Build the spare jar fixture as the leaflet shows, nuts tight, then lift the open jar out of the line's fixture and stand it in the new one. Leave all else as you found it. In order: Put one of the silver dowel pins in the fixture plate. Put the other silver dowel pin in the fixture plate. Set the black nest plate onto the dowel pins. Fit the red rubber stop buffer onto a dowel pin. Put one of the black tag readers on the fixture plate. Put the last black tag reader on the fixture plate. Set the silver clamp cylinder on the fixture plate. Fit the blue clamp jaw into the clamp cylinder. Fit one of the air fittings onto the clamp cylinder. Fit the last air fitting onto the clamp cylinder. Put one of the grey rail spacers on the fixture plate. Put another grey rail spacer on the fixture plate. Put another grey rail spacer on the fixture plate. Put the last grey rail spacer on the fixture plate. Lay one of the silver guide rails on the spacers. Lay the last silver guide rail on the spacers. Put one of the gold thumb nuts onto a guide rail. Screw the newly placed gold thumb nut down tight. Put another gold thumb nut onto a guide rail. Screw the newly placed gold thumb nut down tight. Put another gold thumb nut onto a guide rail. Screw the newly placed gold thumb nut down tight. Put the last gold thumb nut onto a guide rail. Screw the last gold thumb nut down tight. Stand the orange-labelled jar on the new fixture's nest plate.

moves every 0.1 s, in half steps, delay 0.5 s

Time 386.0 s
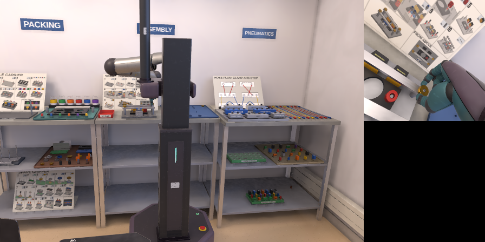C515 R448601745499600500481500598009t516530623i517562625m506545563r490543556l478542551e402531653

R509500495500528498500e498472488
R509500495500528498500e499470492
R509498495498528498500e497464491
R511498496498528498500e498464498
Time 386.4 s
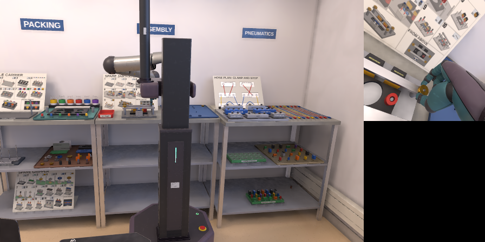C515 R448601746500600500493500600008t517531623i516563625m506545563r490543556l478542551e402527651

R511498496500528498500
R513500494500528498500t502531485
R516500488498526498500t494513493
Rt494508497i507466481
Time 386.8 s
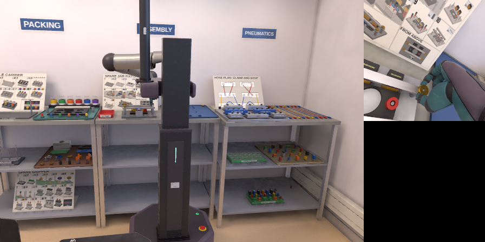C515 R448601746499600500507500600008t516531623i516563625m506545563r490543556l478542551e401523649

Rt494509496i507466480
R510498487500506500500t494510495i507466480
Rt495512494i508464479
hold
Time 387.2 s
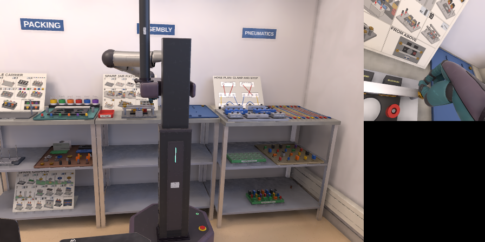C515 R448601747500600501521499598000t526556613i517556623m506545563r490543556l478542551e401517649

Rm500500499l500500499
R502498498500500500500t493505497i506470484m500501497r500501498l500501498
Rt493497501i504477491
Rt492490503i502486495m500501497r500501498l500501498
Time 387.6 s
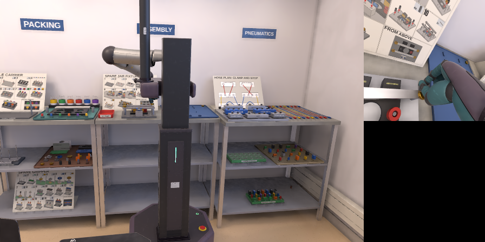C515 R448601747500600501527499596000t526556614i517555624m506545563r490543556l478542551e401515649

Rt491484505i500495499m500501498r500501498
Rt491483506i499499501m500500501r499500500l500499501
Rt492489505i500495499m500498505r500499503l501498503
R505500493t493494503i501491496m500499503r500499502l501499502
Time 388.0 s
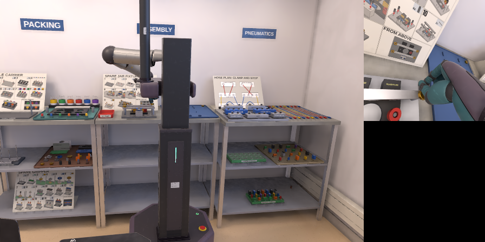C515 R448601747499600501527499596000t526554616i516554625m506546561r490544554l478543549e401515650

R507498493t493488504i500501499m500498506r500498505l501498505
R507496493t492478505i499515500m500498508r500498508l501497504
R507494493t491472506i499519500m500499510r500499505l501498507
R507494493t490470506i499516500
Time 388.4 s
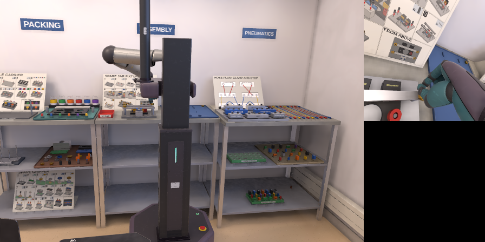C515 R447601747499600502528499596000t524547618i516555627m506546561r490543555l477542550e401514650

R507498491t489469505m500500502r500500502
Rt491481501m500500501l500500502
Rt499498500m500500501r500500502
Rt502506500r500500502
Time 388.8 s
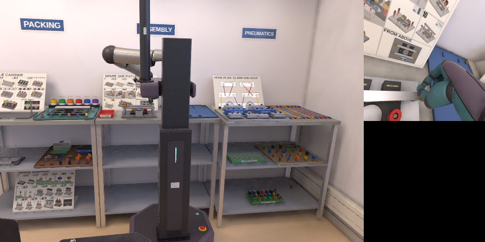C515 R447600748499600502528499596000t523541619i515566626m507543571r490541562l478539556e401514650

Rt503508500
Rr500499501
R503500494500490500500i500498500r500499501
R508504487498462500500t501508499i501490498m500500499r500500499l501500499
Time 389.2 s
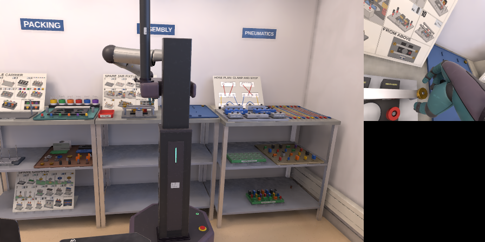C515 R448600746499600501527499596032t512511625i515574626m507543574r490541564l478539559e401513650

R511504481496432499500t500501500i500497500m499500500r500500501l501500500
R511502483498408500500t501511498i501489498m500500499r500500499l500500499e507620519
R507498491500398500500t499500500i499503500m500500501r500500501l500500501
R505498497502392500500t500499500
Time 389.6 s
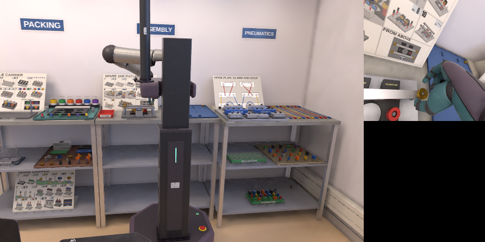C515 R448600747499600501527499596025t515519625i515574626m507543574r490540566l478539560e401514650

R502496498502402502500t500501501i500501500
R502498498502430502500i500501500e523552560
R504502499t500504500i500501500
Rt500505500
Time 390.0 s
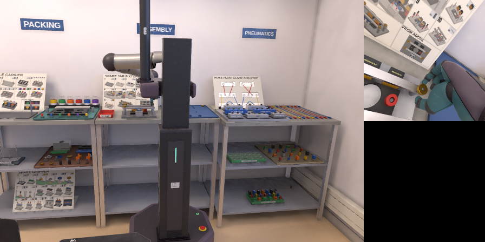C515 R449601744501600499486501599014t516526623i515568625m506543573r490540565l479539559e402529652

Ri500501500
R502500498t500504500
Rt500504500i500501500
Rt500503499i500497500l500500499
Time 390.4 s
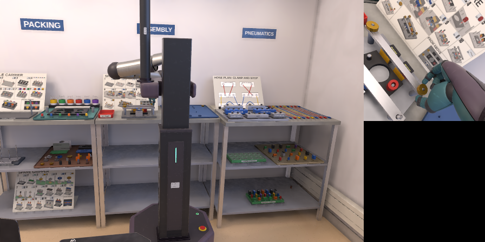C515 R449601744501600500446501584015t516527624i515571625m506543574r490540566l479539560e405539661

Rt500511496i501488498m500500498r500500498l500500498
Rt502521492i503479494m500500497r500500497l501500497
Rt502522491i503479493m500500497r500500497
Rt502523491i503479493m500500497r500500497l501501497
Rt502525490i503478492m500500497r500500497
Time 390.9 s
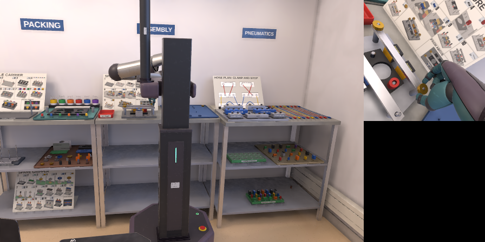C515 R449601744501600500444501583011t516531625i515572625m506543574r490540566l479539560e406540662

Rm500500497r500500497l500500498
Rm500500497r500500497l500500498
R502498500500502500500m500500497l500500498
R502498498500514500500m500500497r500501497l500501498
